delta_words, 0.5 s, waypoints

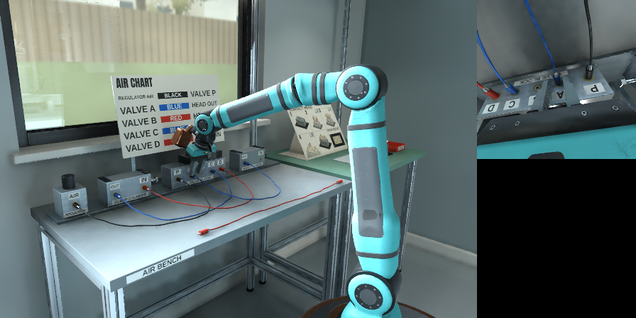R -164 409 1383, -28 92 28, -72 0 -69, 26. Camera 483, 0 25 97, 100 -1 0

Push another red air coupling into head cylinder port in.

R right 109 up 43 away 1 cw 17 open 10
